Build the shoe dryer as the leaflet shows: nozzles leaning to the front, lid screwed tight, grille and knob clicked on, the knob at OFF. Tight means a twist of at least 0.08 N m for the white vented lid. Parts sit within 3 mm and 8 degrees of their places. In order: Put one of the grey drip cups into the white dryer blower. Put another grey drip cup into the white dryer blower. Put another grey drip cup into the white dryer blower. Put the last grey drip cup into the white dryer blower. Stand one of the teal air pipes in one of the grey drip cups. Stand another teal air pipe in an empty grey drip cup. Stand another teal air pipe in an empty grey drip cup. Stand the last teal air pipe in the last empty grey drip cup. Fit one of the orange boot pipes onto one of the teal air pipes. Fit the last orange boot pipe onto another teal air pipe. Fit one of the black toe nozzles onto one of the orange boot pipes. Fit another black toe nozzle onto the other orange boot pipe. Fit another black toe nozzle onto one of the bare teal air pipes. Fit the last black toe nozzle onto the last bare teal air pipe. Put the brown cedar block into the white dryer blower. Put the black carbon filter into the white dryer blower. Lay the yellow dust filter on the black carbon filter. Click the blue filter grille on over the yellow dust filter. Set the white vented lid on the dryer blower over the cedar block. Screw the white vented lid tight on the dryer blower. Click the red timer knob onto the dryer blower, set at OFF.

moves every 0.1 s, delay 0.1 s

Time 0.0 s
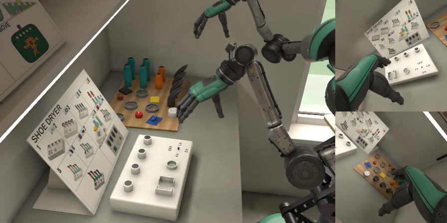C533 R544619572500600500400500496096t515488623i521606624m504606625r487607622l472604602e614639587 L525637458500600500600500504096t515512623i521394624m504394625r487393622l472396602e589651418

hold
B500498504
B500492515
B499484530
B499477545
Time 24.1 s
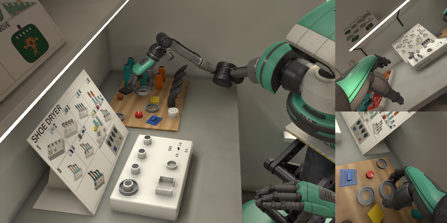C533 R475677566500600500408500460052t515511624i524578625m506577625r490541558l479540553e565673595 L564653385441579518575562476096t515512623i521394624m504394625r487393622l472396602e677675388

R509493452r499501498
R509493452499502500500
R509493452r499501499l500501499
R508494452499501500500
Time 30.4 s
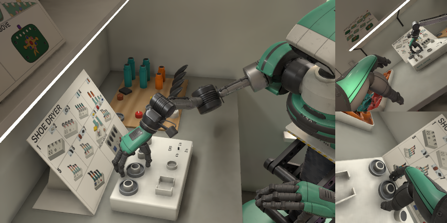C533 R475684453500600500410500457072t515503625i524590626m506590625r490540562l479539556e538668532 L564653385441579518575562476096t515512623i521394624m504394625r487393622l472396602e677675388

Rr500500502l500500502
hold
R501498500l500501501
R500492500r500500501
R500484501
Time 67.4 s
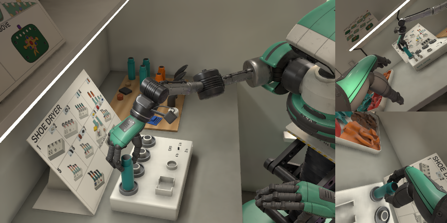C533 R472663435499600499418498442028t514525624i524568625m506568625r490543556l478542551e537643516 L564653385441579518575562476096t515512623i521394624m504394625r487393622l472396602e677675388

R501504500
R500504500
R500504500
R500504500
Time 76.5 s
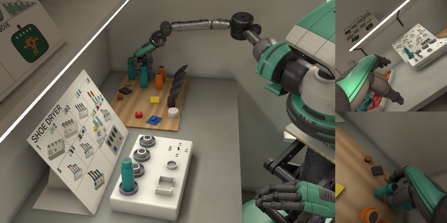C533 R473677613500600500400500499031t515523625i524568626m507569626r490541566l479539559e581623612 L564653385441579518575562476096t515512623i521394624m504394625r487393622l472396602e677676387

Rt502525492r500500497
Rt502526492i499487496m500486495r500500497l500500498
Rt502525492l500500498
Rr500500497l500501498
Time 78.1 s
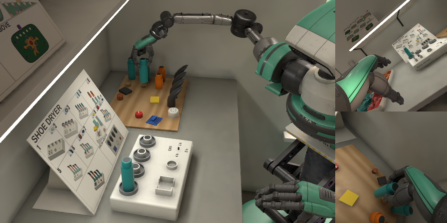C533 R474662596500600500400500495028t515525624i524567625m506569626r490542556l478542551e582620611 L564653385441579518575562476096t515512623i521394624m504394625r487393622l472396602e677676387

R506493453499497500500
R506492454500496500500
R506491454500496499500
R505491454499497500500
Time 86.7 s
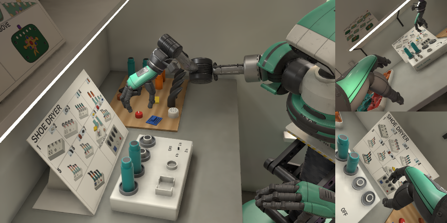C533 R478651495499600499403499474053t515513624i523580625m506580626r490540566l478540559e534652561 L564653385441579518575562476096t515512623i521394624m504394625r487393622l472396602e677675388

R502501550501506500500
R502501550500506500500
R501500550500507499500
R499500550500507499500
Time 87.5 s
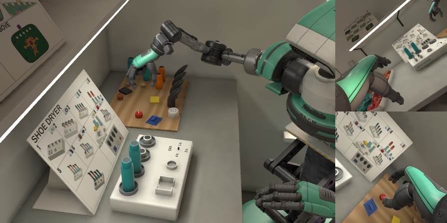C533 R478653537500600500400500493053t515513624i523580625m506580626r490540566l478540559e550647593 L564653385441579518575562476096t515512623i521394624m504394625r487393622l472396602e677675388

R490501549500507500500
R490500549500507500500
R491501549500507500500e526466516
R490502549500507500500
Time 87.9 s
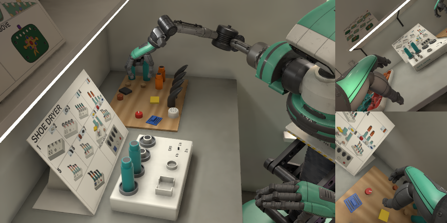C533 R474654557500600500400500503053t515513624i523580625m506580626r490540566l478540559e562633604 L564653385441579518575562476096t515512623i521394624m504394625r487393622l472396602e677675388

R488502548500507500500
R488502548500507500500
R488502548500508500500
R489502548501508501500
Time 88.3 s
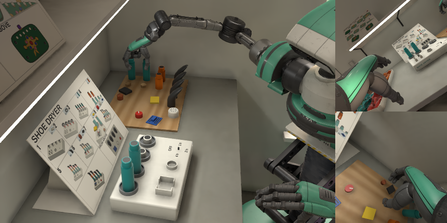C533 R469655578501600499401501513053t515513624i523580625m506580626r490540566l478540559e570626608 L564653385441579518575562476096t515512623i521394624m504394625r487393622l472396602e677675388

R488503546501507501500
R488503546500507500500
R489503546500507500500
R490503546501507500500
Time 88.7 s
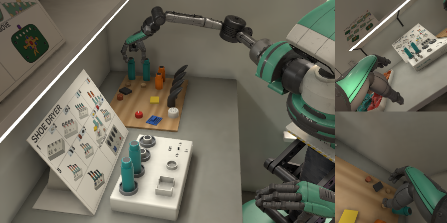C533 R465656598500600499403501524053t515513624i523580625m506580626r490540566l478540559e570625608 L564653385441579518575562476096t515512623i521394624m504394625r487393622l472396602e677675388

R491503547501507500500
R490502547501507501500
R488501547501507501500
R488503546501507501500
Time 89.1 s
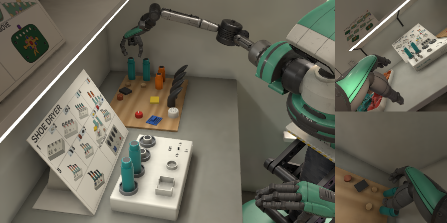C533 R461657618500600500406500533053t515513624i523580625m506580626r490540566l478540559e567628606 L564653385441579518575562476096t515512623i521394624m504394625r487393622l472396602e677675388

R490508544500507500500
R493512534500506500500
R495517518
R497515509502502500500
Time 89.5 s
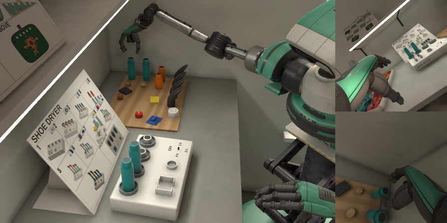C533 R457661634500600498409500541053t515513624i523580625m506580626r490540566l478540559e555640599 L564653385441579518575562476096t515512623i521394624m504394625r487393622l472396602e677675388

R498511503
R499507500501500500500
hold
hold
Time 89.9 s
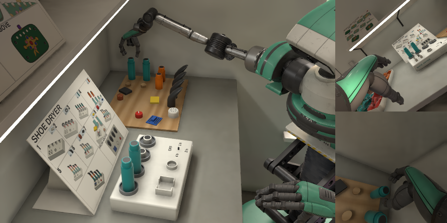C533 R457666635500600500409500542053t515513624i523580625m506580626r490540566l478540559e555641599 L564653385441579518575562476096t515512623i521394624m504394625r487393622l472396602e677675388

hold
R500503500
R500507499
R500511499
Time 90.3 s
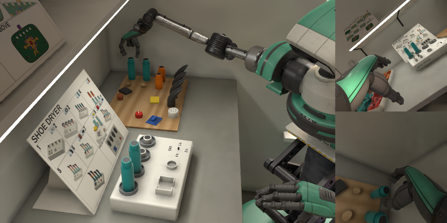C533 R457667635500600500409500542053t515513624i523580625m506580626r490540566l478540559e555641599 L564653385441579518575562476096t515512623i521394624m504394625r487393622l472396602e677675388

R501513500
R501515500
R501514500
R500513500
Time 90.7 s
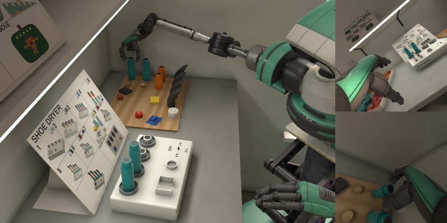C533 R457672635500600500409500542053t515513624i523580625m506580626r490540566l478540559e558640601 L564653385441579518575562476096t515512623i521394624m504394625r487393622l472396602e677675388

R500511500
R500508500
R501504500
R501502500
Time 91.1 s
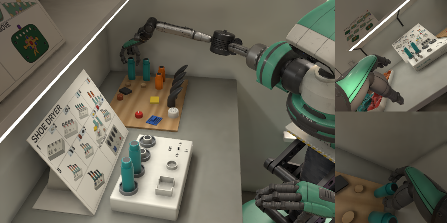C533 R457677635500600500409500542053t515513624i523580625m506580626r490540566l478540559e560639603 L564653385441579518575562476096t515512623i521394624m504394625r487393622l472396602e677675388

hold
hold
Rt500503500i500497500m500497500
Rt500509500i500492500m500491500
Rt500512500i500488500m500488500
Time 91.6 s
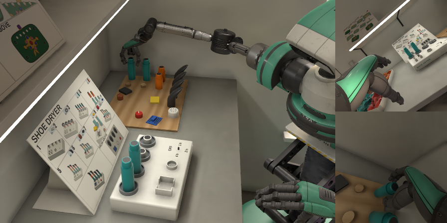C533 R457677635500600500409500542050t515514624i523579625m506579626r490540566l478540559e561637603 L564653385441579518575562476096t515512623i521394624m504394625r487393622l472396602e677675388

Rt500511500i500489500m500488500
Rt500509500i500494500m500494500
Rt500499500i500501500m500499499
Rt501509498i500497499m500495498r500500499
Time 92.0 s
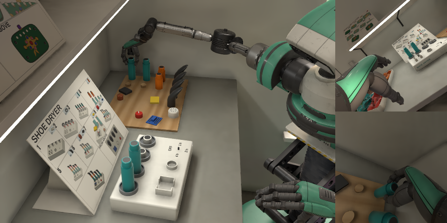C533 R457677635500600500409500542031t515523625i524569625m506569626r490540566l478540559e561637603 L564653385441579518575562476096t515512623i521394624m504394625r487393622l472396602e677675388

Rt502518495i499492498m500490496r500500497l500500498
Rt503526492i499488497m499487495l501500497
Rt502524492r500500497
Rt502525492i498487497m499485495r500500497l501501498
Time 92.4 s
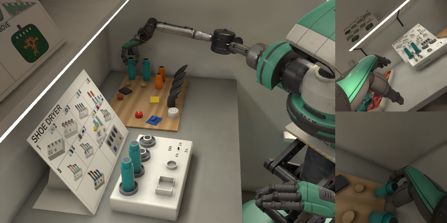C533 R457677635500600500409500542029t515525624i524568625m506569625r490540563l479540557e561637603 L564653385441579518575562476096t515512623i521394624m504394625r487393622l472396602e677675388

Rl500500498
Rr500500497l500500498
R500499500
R500496500m500486495r500501497l500501498
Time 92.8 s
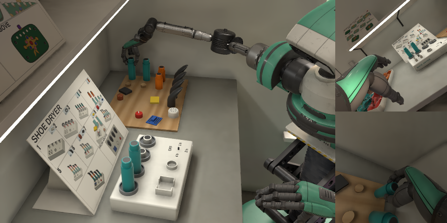C533 R457677635500600500409500542028t515525624i523568625m505568626r490540560l479540555e561637603 L564653385441579518575562476096t515512623i521394624m504394625r487393622l472396602e677675388

R500492500
R500484500
R500477498t501525492r500501498l500501498
R502473491500499500500
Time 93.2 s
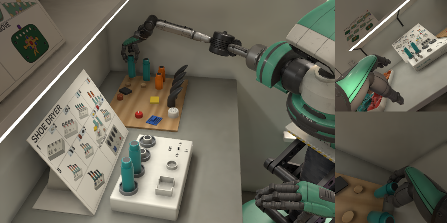C533 R457672635500600500409500542028t515525624i523568625m505568626r490541558l479541553e559639602 L564653385441579518575562476096t515512623i521394624m504394625r487393622l472396602e677675388

R505472482500497500500
R507479474501496500500r500501499
R508489468500495500500
R510496466499495499500
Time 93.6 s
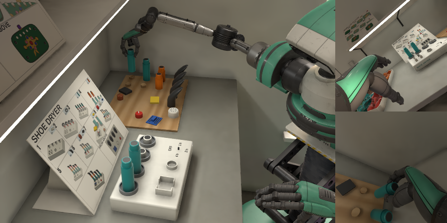C533 R458663626500600501407499538028t515525624i523568625m505568626r490542556l478542551e562633604 L564653385441579518575562476096t515512623i521394624m504394625r487393622l472396602e677675388

R511496461499495500500
R513495456499494500500
R514494454499493500500
R512494453499493500500
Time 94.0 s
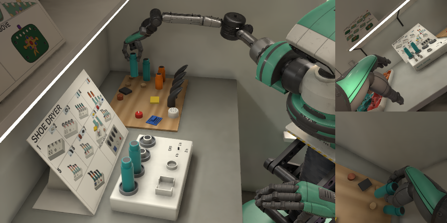C533 R463661609500600501405499530028t515525624i523568625m505568626r490542556l478542551e570622607 L564653385441579518575562476096t515512623i521394624m504394625r487393622l472396602e677675388

R511494453499493499500
R511494453499492499500
R511494453499492500500
R512494453499493500500
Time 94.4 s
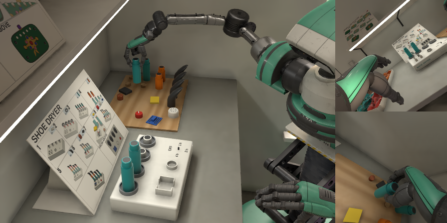C533 R467659589500600500402500520028t515525624i523568625m505568626r490542556l478542551e573618608 L564653385441579518575562476096t515512623i521394624m504394625r487393622l472396602e677675388

R512494452500493500500
R513495451500493499500
R512496452499493499500
R512496453499493500500e489507496
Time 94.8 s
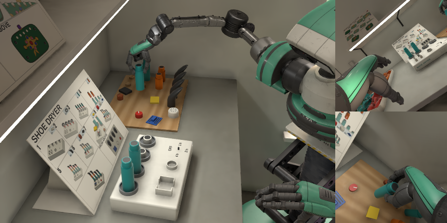C533 R472656569500600500400500510028t515525624i523568625m505568626r490542556l478542551e572619607 L564653385441579518575562476096t515512623i521394624m504394625r487393622l472396602e677675388

R511495453500493500500e485512494
R511494453500493500500e480517492
R510496457499493500500
R509495461499494500500
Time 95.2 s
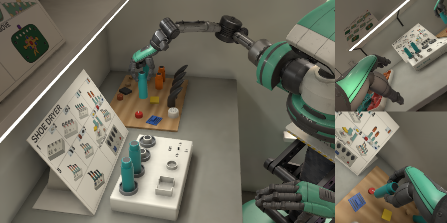C533 R477655549500600500400500500028t515525624i523568625m505568626r490542556l478542551e565624605 L564653385441579518575562476096t515512623i521394624m504394625r487393622l472396602e677675388

R508496459500494500500
R507495454499494500500
R506496452499494500500
R504496452499494500500
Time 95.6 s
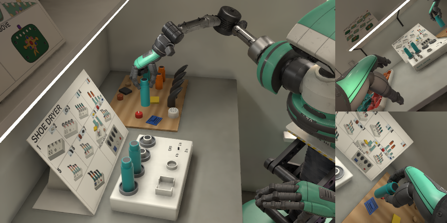C533 R480653531500600500400500491028t514525624i523568625m505568626r490542556l478542551e562613599 L564653385441579518575562476096t515512623i521394624m504394625r487393622l472396602e677675388

R502496452499494500500
R501497452498494500500
R500498451498494501500
R500499451498495501500
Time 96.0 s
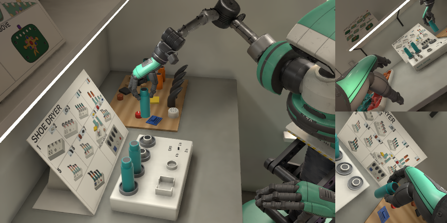C533 R480653511501600500402501482028t514525624i523568625m505568626r490542556l478542551e556601586 L564653385441579518575562476096t515512623i521394624m504394625r487393622l472396602e677675388

R499499452499495501500
R498498452499495501500
R498498453499495501500e485501467
R499498455498495500500e482510472
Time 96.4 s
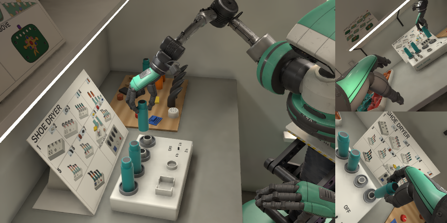C533 R480653490500600499403500475028t514525624i523568625m505568626r490542556l478542551e551595570 L564653385441579518575562476096t515512623i521394624m504394625r487393622l472396602e677675388

R499500460499496500500t501524492r499501500e483513476
R499499465499497501500e485513478
R500505475499497501500e487515485
R500511486e491512494
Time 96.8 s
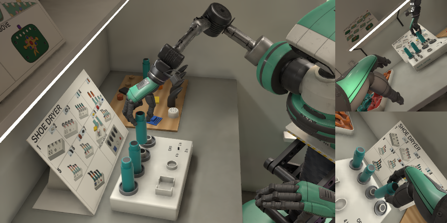C533 R479653474500600499405500470028t514525624i523567625m505568626r490543556l478542551e544599559 L564653385441579518575562476096t515512623i521394624m504394625r487393622l472396602e677675388

R500512495e496507499
R501508499
R501505500
hold
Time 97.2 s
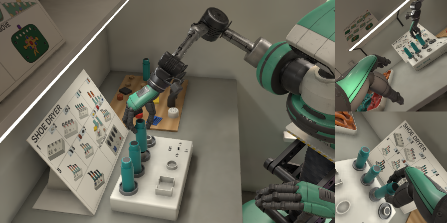C533 R480658471500600498405499468028t514525624i523567625m505568626r490543556l478542551e541603557 L564654385441579518575562476096t515512623i521394624m504394625r487393622l472396602e677676388

hold
R500500501
R500502501
R501504500500500501500
R501505500
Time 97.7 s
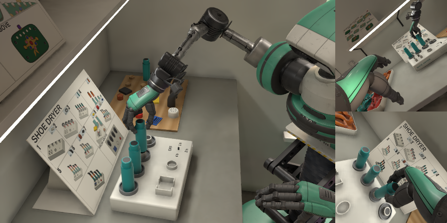C533 R479658472500600498405499468028t514525624i523567625m505568626r490543556l478542551e541603557 L564653385441579518575562476096t515512623i521394624m504394625r487393622l472396602e677675388

R501504500
R500504500
R500504500
R500505500
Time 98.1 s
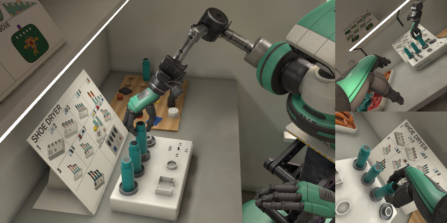C533 R480660471499600498405498468028t514525624i523567625m505568626r490543556l478542551e541604557 L564653385441579518575562476096t515512623i521394624m504394625r487393622l472396602e677675388

R501505500
R500505501
R500504501
R500504500
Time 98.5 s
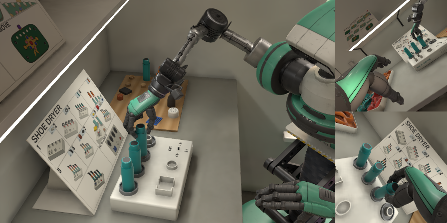C533 R480663471499600498405498468028t514525624i523567625m505568626r490543556l478542551e541604557 L564653385441579518575562476096t515512623i521394624m504394625r487393622l472396602e677675388

R500505500
R501506500
R501505501
R500504501
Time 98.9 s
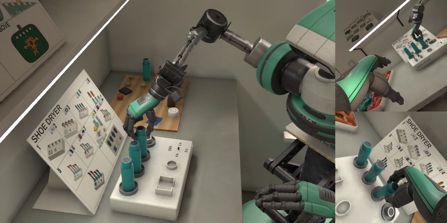C533 R480665471499600498405498468028t514525624i523567625m505568626r490543556l478542551e540605557 L564653385441579518575562476096t515512623i521394624m504394625r487393622l472396602e677675388

R500503501t503524493i499487496
R500503500501500500500
hold
R500503501
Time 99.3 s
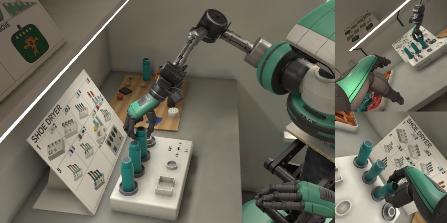C533 R480665471499600498405498468028t514525624i524567625m505568626r490543556l478542551e540605557 L564653385441579518575562476096t515512623i521394624m504394625r487393622l472396602e677675388

R500500500500500500500
hold
hold
hold
R500500500
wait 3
Rt503522494i498489497m500488496
Rt501510498i499495499m500494498
Rt500499500i500501500m500501500
hold
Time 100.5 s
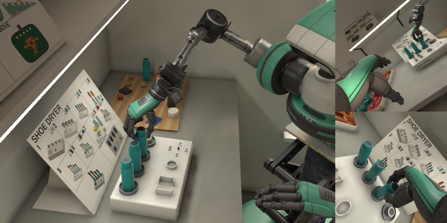C533 R480665471499600498405498468030t514523624i524567625m505568626r490543556l478542551e540605557 L564653385441579518575562476096t515512623i521394624m504394625r487393622l472396602e677675388

Rt500499500i500502500m500502500
Rt500499500i500502500m500502500
Rt500497500i500504500m500504500
Rt501491500i500509500m500510500r500499502l501498502
Rt501491500i500510500r500498506l501497503
Rt501494500m501507499r500499504l501498505
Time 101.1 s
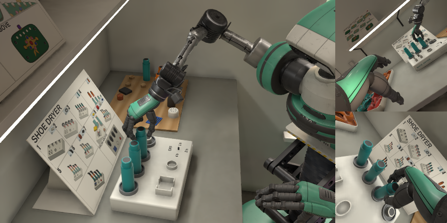C533 R480665471499600498405498468040t514519624i524573625m505574626r490543556l478541551e540605557 L564653385441579518575562476096t515512623i521394624m504394625r487393622l472396602e677675388

Rr500499503
Rr500500502l500500503
Rr500500502
Rr500500502l500500502
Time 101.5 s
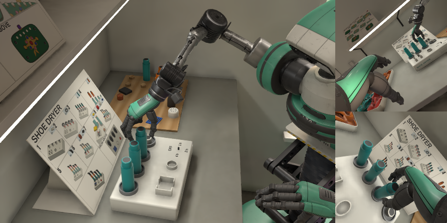C533 R480665471499600498405498468053t515513624i524580625m506581625r490541562l479539557e540605557 L564653385441579518575562476096t515512623i521394624m504394625r487393622l472396602e677675388

Rr500500502
Rr500500502l500500502
Rr500500502
hold
R501496501r500499501
R501490501
R501478500
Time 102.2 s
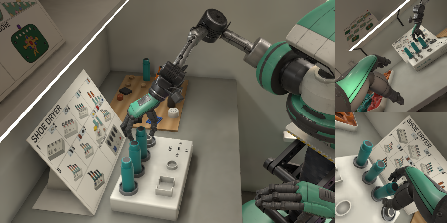C533 R480664471499600498405498468053t515513624i524580625m506581625r490540566l478539559e540605557 L564653385441579518575562476096t515512623i521394624m504394625r487393622l472396602e677675388

R500466501
R499466511500501500500
R499476527500503500500
R498489541500505499500
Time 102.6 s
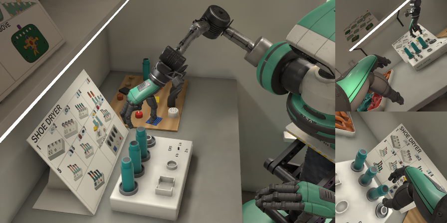C533 R480652474498600498405498470053t515513624i524580625m506581625r490540566l478539559e542601559 L564653384441579518575562476096t515512623i521394624m504394625r487393622l472396602e677675388

R499497547501506499500
R500501548501506499500
R500500547501506500500
R500500547501506500500
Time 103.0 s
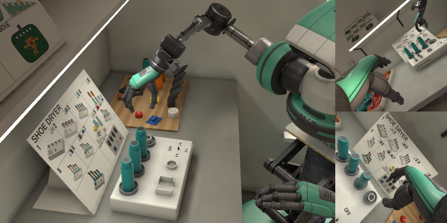C533 R479651494499600498403499478053t515513624i524580625m506581625r490540566l478539559e546603573 L564653385441579518575562476096t515512623i521394624m504394625r487393622l472396602e677675388

R500501548501506499500
R500501549501505499500
R500501549501505499500e512528531
R499501548501506499500
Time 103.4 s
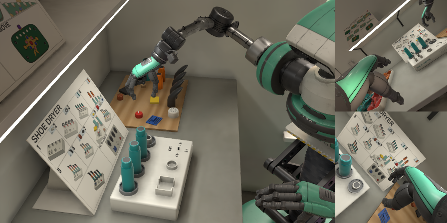C533 R480651514499600499401499486053t515513624i524580625m506581625r490540566l478539559e552611587 L564653385441579518575562476096t515512623i521394624m504394625r487393622l472396602e677675388

R498502547501506499500
R498500547501506500500
R498502548501507500500
R499503549501507500500
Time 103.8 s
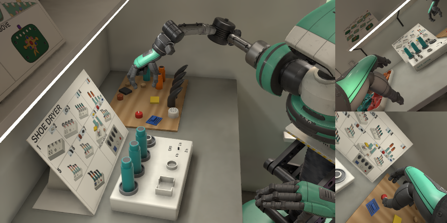C533 R479652534500600499400500494053t515513624i524580625m506581625r490540566l478539559e557624598 L564653385441579518575562476096t515512623i521394624m504394625r487393622l472396602e677676387

R499502549501507499500
R498501549501507499500e511531510
R497500549501507500500e511527508
R497501549501507500500
